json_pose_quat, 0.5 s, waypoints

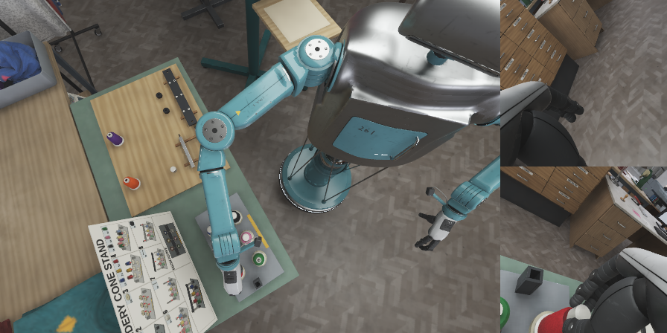R 629 -291 102, 0 1 -100, 96 29 0, 16, tips 15 29 124, 22 58 125, 4 63 126. L 294 325 -14, 0 0 -100, -100 0 0, 96, tips 15 12 123, 21 -106 124, 4 -106 125. Base. Camera 510 -258 928, -29 -11 -95, -28 96 -3
{"right": {"position": [0.629, -0.291, 0.102], "rotation": [0.000, -0.595, -0.803, -0.003], "gripper": 0.016, "thumb": [0.015, 0.029, 0.124], "index": [0.022, 0.058, 0.125], "middle": [0.004, 0.063, 0.126]}, "left": {"position": [0.294, 0.325, -0.014], "rotation": [0.000, 0.707, -0.707, 0.000], "gripper": 0.096, "thumb": [0.015, 0.012, 0.123], "index": [0.021, -0.106, 0.124], "middle": [0.004, -0.106, 0.125]}, "base": [0.000, 0.000, 0.000]}

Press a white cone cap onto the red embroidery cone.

{"right": {"position": [0.627, -0.293, 0.121], "rotation": [0.000, -0.611, -0.792, -0.004], "gripper": 0.042, "thumb": [0.015, 0.017, 0.124], "index": [0.022, 0.079, 0.124], "middle": [0.004, 0.077, 0.125]}}
